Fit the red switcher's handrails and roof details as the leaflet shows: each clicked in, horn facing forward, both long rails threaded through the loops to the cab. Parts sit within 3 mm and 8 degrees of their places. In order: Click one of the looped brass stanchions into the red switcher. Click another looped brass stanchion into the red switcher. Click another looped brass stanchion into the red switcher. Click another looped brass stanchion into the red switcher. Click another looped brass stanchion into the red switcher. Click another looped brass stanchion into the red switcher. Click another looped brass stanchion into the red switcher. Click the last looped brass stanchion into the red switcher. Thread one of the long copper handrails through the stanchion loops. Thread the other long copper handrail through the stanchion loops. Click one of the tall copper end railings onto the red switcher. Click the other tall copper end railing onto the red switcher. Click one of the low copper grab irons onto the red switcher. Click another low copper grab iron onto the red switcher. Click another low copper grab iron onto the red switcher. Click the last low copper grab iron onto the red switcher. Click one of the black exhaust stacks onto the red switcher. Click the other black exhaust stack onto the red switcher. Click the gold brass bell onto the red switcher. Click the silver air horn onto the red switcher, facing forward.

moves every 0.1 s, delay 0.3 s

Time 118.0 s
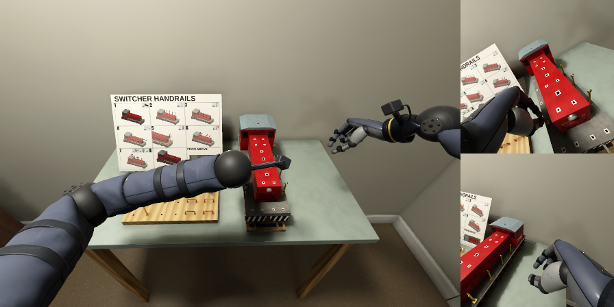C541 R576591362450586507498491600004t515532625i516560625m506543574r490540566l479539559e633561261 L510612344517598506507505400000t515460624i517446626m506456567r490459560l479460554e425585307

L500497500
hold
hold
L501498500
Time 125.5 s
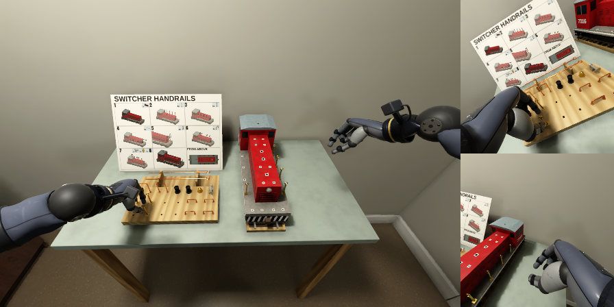C541 R576591362450586507498491600004t515532625i516560625m506543574r490540566l479539559e632561261 L432626335517598507509505401006t515468624i516438625m507456574r490460566l478461559e364573254

Lt500497500i500504500
L500499500t500496500
Lt500496500i500505500
Lt500496500i501505500
Lt500496500i501505500
Lt500496500i501505500
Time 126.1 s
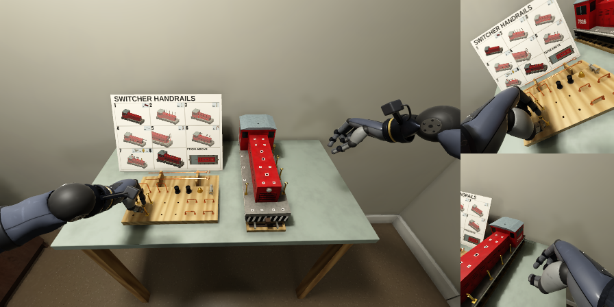C541 R576591362450586507498491600004t515532625i516560625m506543574r490540566l479539559e632561261 L432625335517598507509505401000t515465624i516442625m507456574r490460566l478461559e364573254

Lt500496500i500504500
Lt500499500i500502500
Lt500496499i501505498m500500499r500500499l501500499
Lt500495498i501506497m500500497r500500497l501500497
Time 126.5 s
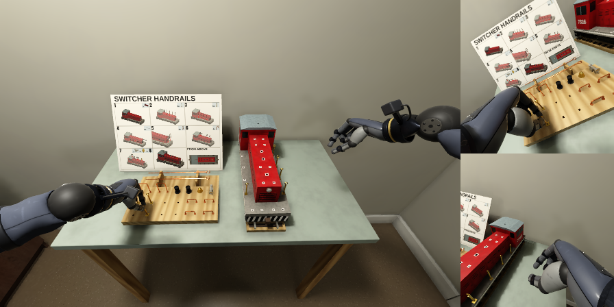C541 R576591362450586507498491600004t515532625i516560625m506543574r490540566l479539559e632561261 L432625335517598507509505401000t515461625i516447626m507456574r490460566l478461559e364573254

Lt500493498i501507498
Lm500500497r500500497l500500497
Lm500500497r500500497
Lt501494498m500500497l500499498
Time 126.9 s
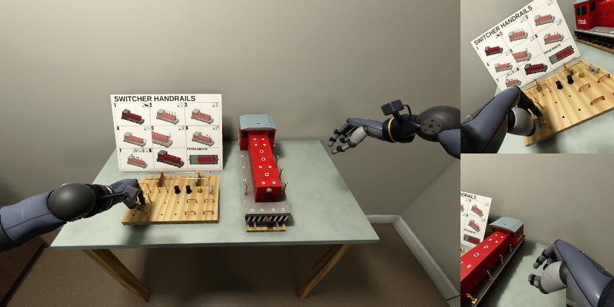C541 R576591362450586507498491600004t515532625i516560625m506543574r490540566l479539559e632561261 L432625335517598507509505401000t515460624i517448626m507456571r490460563l479461557e364573254

hold
Lm500500498r500499498l500499499
hold
hold
L500497500
